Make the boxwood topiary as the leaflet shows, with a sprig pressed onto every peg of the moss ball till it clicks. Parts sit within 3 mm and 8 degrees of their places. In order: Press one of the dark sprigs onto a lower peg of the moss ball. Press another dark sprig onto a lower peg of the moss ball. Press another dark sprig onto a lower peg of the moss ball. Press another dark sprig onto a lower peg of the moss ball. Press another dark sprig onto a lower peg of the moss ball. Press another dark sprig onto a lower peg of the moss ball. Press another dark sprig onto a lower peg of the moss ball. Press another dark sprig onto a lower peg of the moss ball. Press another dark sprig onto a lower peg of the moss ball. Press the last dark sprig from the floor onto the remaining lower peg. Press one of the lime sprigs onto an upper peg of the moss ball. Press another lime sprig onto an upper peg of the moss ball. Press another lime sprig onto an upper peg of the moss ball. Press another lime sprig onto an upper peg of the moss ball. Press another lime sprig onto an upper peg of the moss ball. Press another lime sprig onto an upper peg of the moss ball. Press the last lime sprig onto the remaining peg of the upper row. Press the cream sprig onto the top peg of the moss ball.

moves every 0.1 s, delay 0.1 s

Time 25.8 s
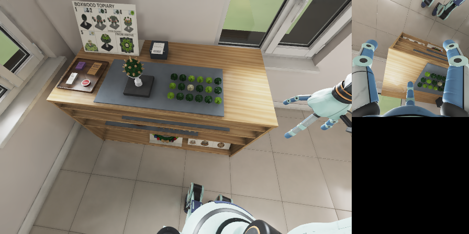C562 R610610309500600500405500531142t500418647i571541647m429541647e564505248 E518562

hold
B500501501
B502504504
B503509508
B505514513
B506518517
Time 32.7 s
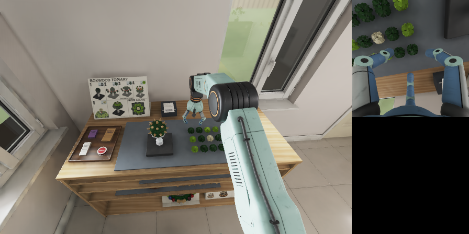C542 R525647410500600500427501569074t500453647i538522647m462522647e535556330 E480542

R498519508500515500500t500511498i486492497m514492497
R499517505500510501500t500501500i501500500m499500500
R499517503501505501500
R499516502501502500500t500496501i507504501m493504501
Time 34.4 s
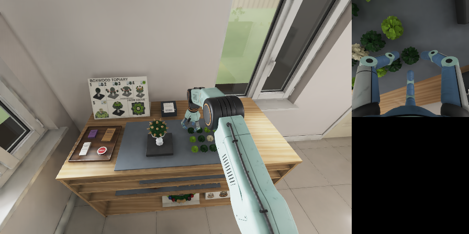C542 R524668414500600500443500582055t500463646i530517646m470518646e534570336 E480542

R500512500m498501500
R500509500
hold
hold
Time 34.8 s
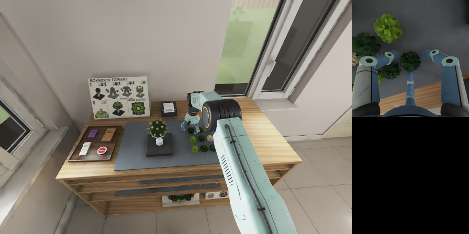C542 R524673414500600500443500582060t500462647i532519647m467519647e534572336 E480542

hold
Rt500506500i496497500m504498500
hold
Rt500506500i495497500m504498500
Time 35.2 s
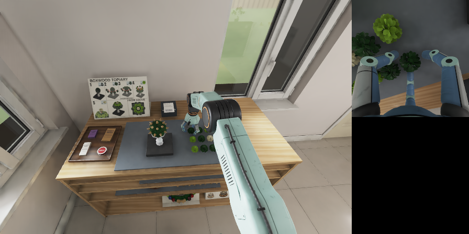C542 R524673414500600500443500582053t500466647i530517647m469518646e534572336 E480542

Rt500506500i495498500m504497500
Rt500506500i495498500m504497500
Rt500506500i495498500m504498500
Rt500506500i496497500m504498500
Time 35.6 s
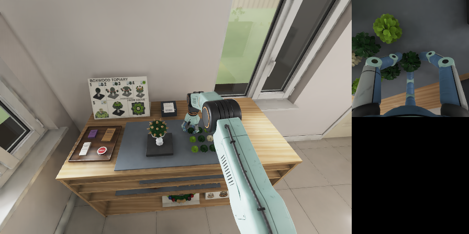C542 R524673414500600500443500582041t500473647i524515647m474515646e534572336 E480542

Rt500506500i496497500m504498500
Rt500500499i500499500m504498500
Rt500499499m501499500
Rt500506498i494496498m504498499
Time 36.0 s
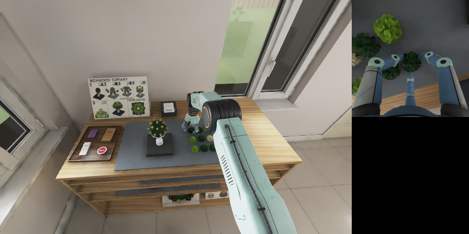C542 R524673414500600500443500582038t500474647i524514647m476514647e534572336 E480542

Rt500510497i490495496m506496497
Rt500508498i492496497m505497498
hold
Rm506497498
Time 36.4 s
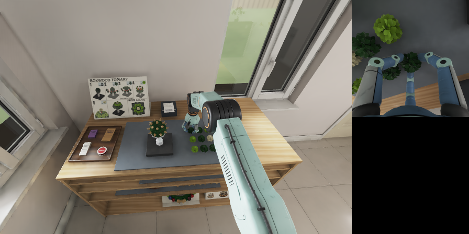C542 R524673414500600500443500582036t500476647i522514647m476514647e534572336 E480542

Rt500511496i488492495m512493495
Rt500517493i480487490m519489491
R500497500t500520491i476485487m523487488
R500490500t500520491
R499482499499500501500m523487488
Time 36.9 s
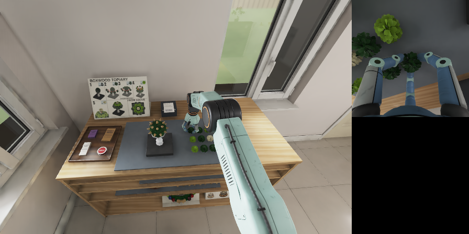C542 R524671414500600500443500582034t500477647i522513647m477513646e534571336 E480542

R499477498499501503500
R500476496498502507500
R501476495496503512500
R500479494494504515500t500521490i475484485m525487486
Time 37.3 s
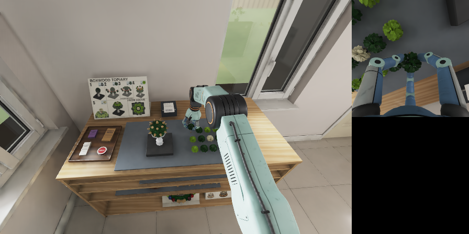C542 R524661412490599497445497584033t500477646i522513647m477513646e538565334 E480542

R499481494493505516500t500523489i472483483m528485484
R498483493494505516500t500525487i469481480m531484481
R498484492494504517500t500526486i468480478m532483480
R497485491494504517500
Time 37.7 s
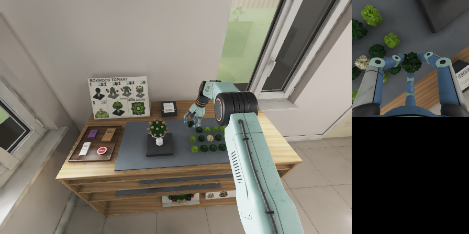C542 R522653409466593490452492588033t500478646i522513646m478513646e544563334 E480542

R497487491494504517500
R497489490494504516500
R496490489493505517500
R495491489494505517500
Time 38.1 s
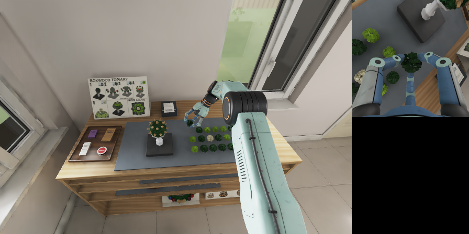C542 R520647404444581485461490591033t500478646i522513646m478513646e550562334 E480542

R495493489494504516500
R494493489494504516500
R493494489494504517500t500523489i469483481m529485483
R493495489494505517500t500525487i467481478m532483480
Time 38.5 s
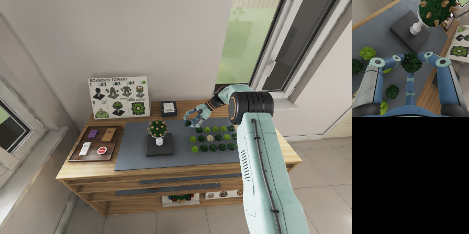C542 R517644399425564483470489595033t500478646i522513646m478513646e554563334 E480542

R493496490494505516500
R492497490494504516500
R491498489494504517500t500520491i473484484m526487486
R490499490494504517500i472484483m527487485
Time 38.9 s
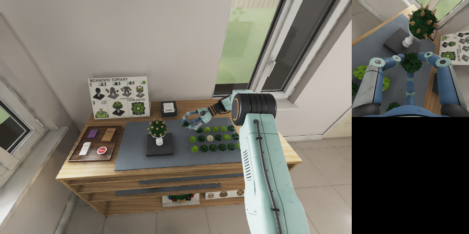C542 R513642395411542484479492597033t500478646i522513646m478513646e557565335 E480542

R490499491494504516500t500523488i469483480m529486482
R489500492494505516500t500520490i472485483m527487485
R489501493494505517500t500518492i475486486m524489488
R489501494494504516500
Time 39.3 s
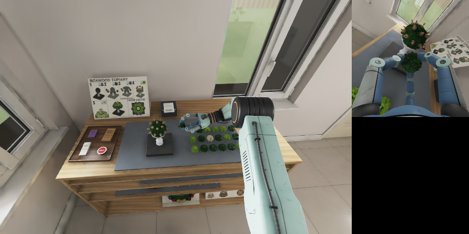C542 R508641392402518488487496599033t500478646i522513647m478513646e557570336 E480542

R490501496495503513500t500519491i473485484m525488486
R490501497497503509500t500517492i474486486m524489488
R489501497498502505500
R491501498499501503500i474487486m524490488
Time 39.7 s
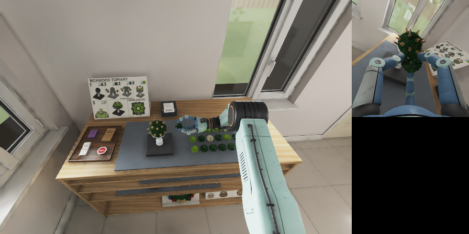C542 R503641390400503491491500600033t500478646i523513647m478513646e556574338 E480542

hold
R499500500
hold
hold
R500500499
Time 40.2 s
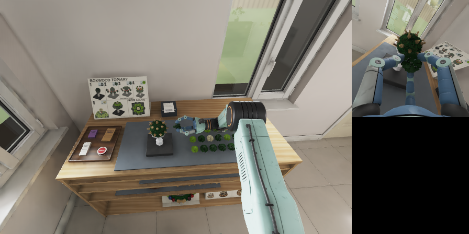C542 R502641390400502492492500600033t500478646i522513647m478513646e555575338 E480542

R499500496500500498500
R498499495
R496499497
R495500499
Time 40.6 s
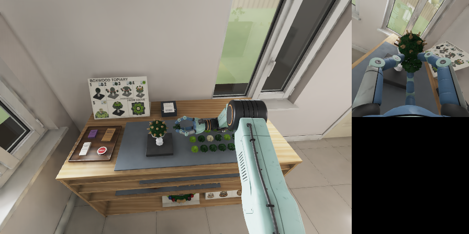C542 R501640388400504492492500600033t500478646i522513647m478513646e554572337 E480542

R494501500
R494500500m525491487
R494500500
R495500499
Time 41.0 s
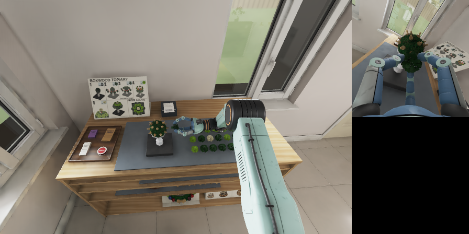C542 R498641388400504492492500600033t500478646i523513647m478513646e553572337 E480542

R496501499
R497500500i473487485
R497500500
R498500500
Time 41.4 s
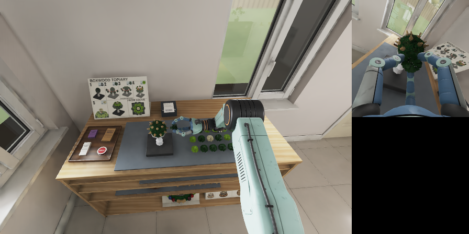C542 R497641388400504492492501600033t500478646i523513647m478513646e552572337 E480542

R498500500
hold
R499500500
hold
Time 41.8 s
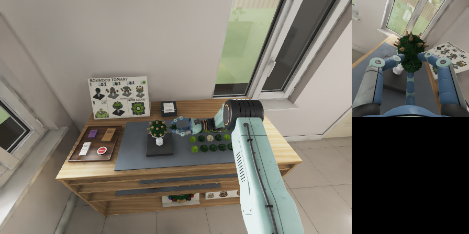C542 R496641388400504492492501600033t500478646i523513647m478513646e552572337 E480542

R499500500
R499500500t500516493i472488485
R499500500
R499500500
R499500500
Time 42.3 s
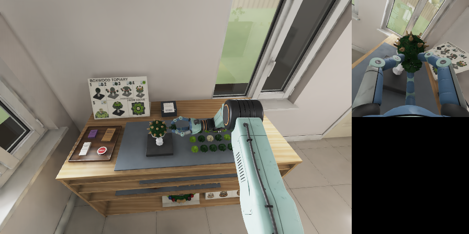C542 R496641388400504492492501600033t500479646i522513647m478513646e551572337 E480542

R499500500
R498500500
hold
R499500500
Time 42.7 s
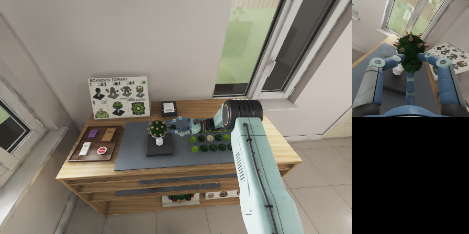C542 R495641388400504492492501600033t500479646i522514647m478513646e551572337 E480542

hold
R499500500
hold
R498500500
hold
R498500499i470486483m528490485
R500500500t501520490i466483478m532487481
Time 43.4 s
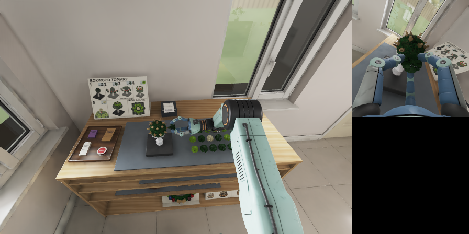C542 R495641388400504492492501600033t500479646i522514647m478513646e551572337 E480542

hold
hold
Rt501519491i467484479
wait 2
Rt501514494i472487484m526491487
R499500499
Ri471487483
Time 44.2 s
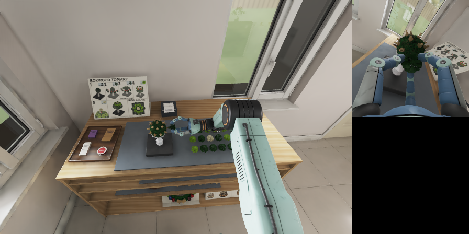C542 R495641388400504492492501600033t500479646i522514647m478513646e551572337 E480542

R498500499t501515493i470486482m528490485
Rt501518492i467484479m531488483
Rt501520490i465482476m533487480
R499499500t501521489i463481474m535486478
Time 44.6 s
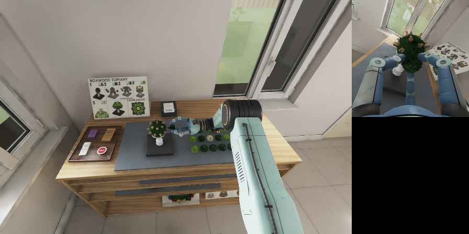C542 R494641388400504492492501600033t500479646i522514646m478514646e551572337 E480542

R498499500t501521490i465483477
Rt501521490
hold
R498499499
hold
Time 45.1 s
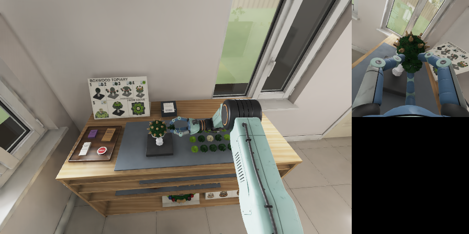C542 R494641388400504492492501600032t500479646i522514646m478513646e550572337 E480542

R498500500
R498500500
hold
hold
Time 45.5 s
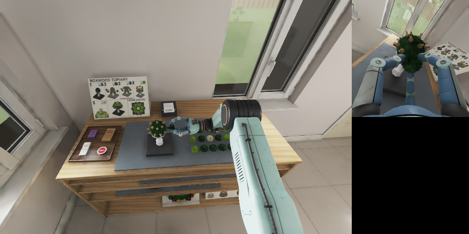C542 R493641388400504492492501600032t500479646i522514646m478513646e550572337 E480542

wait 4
R498500499
Rt501520491m535487479
hold
R498500500
hold
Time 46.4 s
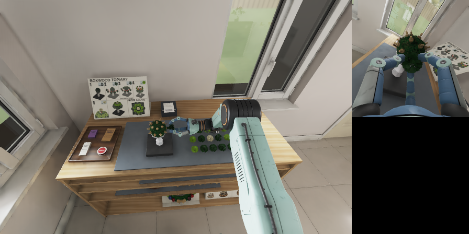C542 R493641388400504492492501600032t500479646i522514646m478514646e550572337 E480542

R498499500
hold
hold
R497500500
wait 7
R498499500
R499499500
R500499500t501519491i465482476m535488479
R501499500
hold
hold
hold
hold
hold
R500500500
hold
hold
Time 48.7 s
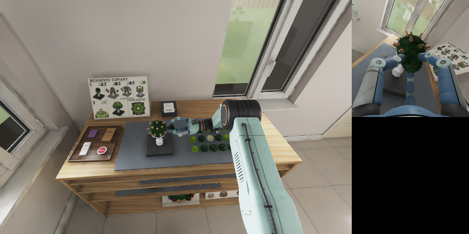C542 R493641388400504492492501600033t500479646i523514647m477513646e550572337 E480542

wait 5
Rt501513494i473487485m527490486
Rt500504498i491496497m508497497
Rt500499500i501501500m499501500
Rt500497500i503502500m497502500
Rt500494500i504502500m496503500
Rt500490500i506503500m494504501
Rt500492500i503501500
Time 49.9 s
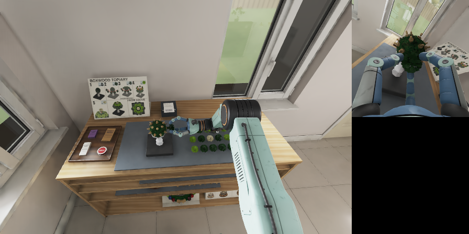C542 R493641388400504492492501600045t500472647i527516647m473516646e550572337 E480542

Rt500496500i501500500m499500500
R501500500m502499500
R507499500
R513498500500499499500m501499500
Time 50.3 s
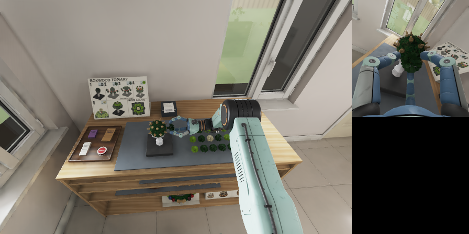C542 R494641388400504492492501600049t500468647i528517647m472517647e551572337 E480542

R517498499500497495500
R518499497499495492500
R515502496498492489500
R511505495498491486500
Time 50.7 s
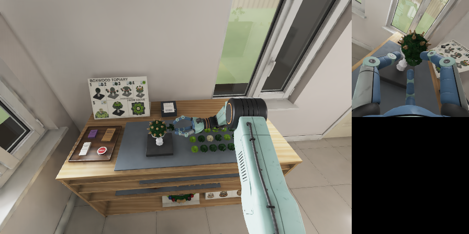C542 R501641387402514484485503599049t500468647i528517647m472516647e554570336 E480542

R509507495498491484500
R509509496499492483500
R509509498500493483500
R510509499500494483500
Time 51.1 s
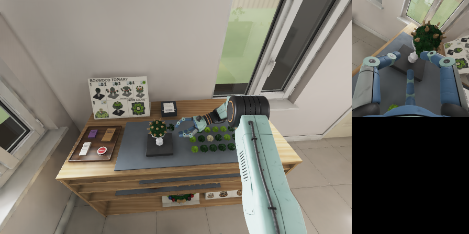C542 R506645385411537473475510596049t500468647i528517647m472516647e553567335 E480542

R511510500500495483500
R511509502501495483500
R512508504502495482500
R514508506503496482500
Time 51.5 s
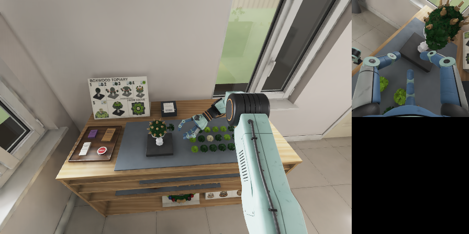C542 R511650385426558467471516594049t500468647i528516647m472516647e551564334 E480542

R515508508503497483500
R515507510504497483500m499500500
R516506511505498482500
R517505513505498482500
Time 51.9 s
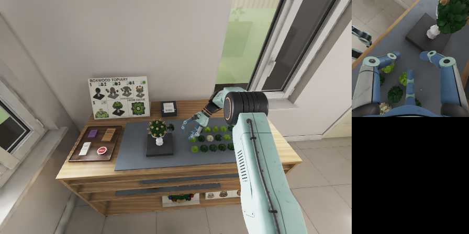C542 R519654389445577469471518594049t500468647i528516647m472516647e549562334 E480542

R517503514506498483500
R516503516507499483500t500499500i501500500
R517501518508499483500
R517501520509499484500
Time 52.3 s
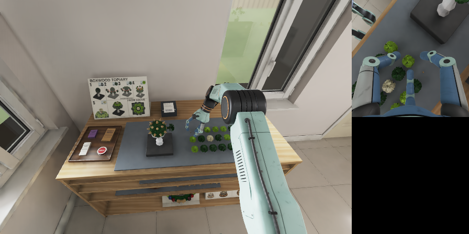C542 R527655397466591476473515595050t500467647i528516647m471516647e546561333 E480542

R517500522510499484500
R516500523510500485500m499501500
R515501525510500485500
R514505525511499486500
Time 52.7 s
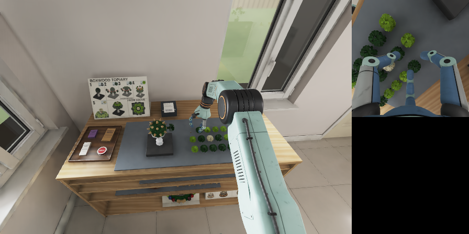C542 R535656407488599490475507597051t500467647i529516647m471517647e543561333 E480542

R510512520509499489500
R507518515507499492500
R503519508504500496500
R501514503502500498500
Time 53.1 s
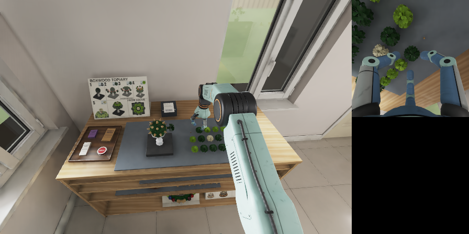C542 R538662414499600499475500597051t500467647i529516647m470517647e542565334 E480542

R500508500
hold
hold
R500501500
R500505500
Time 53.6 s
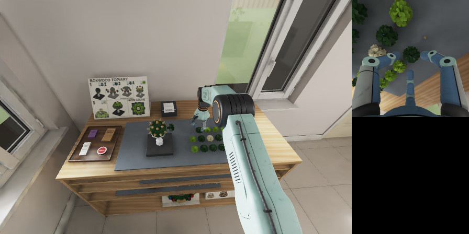C542 R538664414500600500475500597051t500467647i529516647m470517647e541566335 E480542

R500509500500500501500
R500512500
R501513500
R500512500
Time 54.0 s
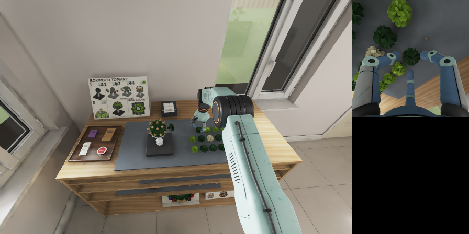C542 R538668414500600500475500597051t500467647i529516647m470517647e542568336 E480542

R500510500
R500508500
R500505500
hold
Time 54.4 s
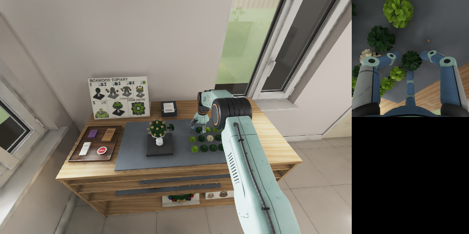C542 R538672414500600500475500597051t500467647i529516647m470517647e542571337 E480542

hold
Rt500505500i495497500m505498500
hold
Rt500505500i495497500m504497500
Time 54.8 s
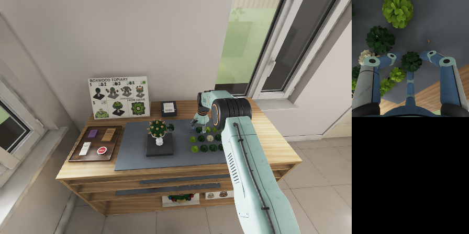C542 R538673414500600500475500597044t500470647i526515647m473516647e542570337 E480542

Rt500505500i495497500m504497500
Rt500505500i495497500m504497500
Rt500505500i495497500m505498500
Rt500501500i498499500m501500500
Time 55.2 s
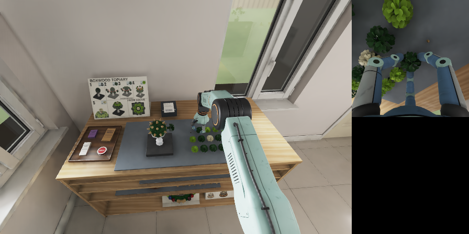C542 R538672414500600500475500597036t500475647i522513648m476514647e542570337 E480542

R500501500t500504498i494497497m506497497
Rt500507497i489494495m510494496
hold
Ri490495496
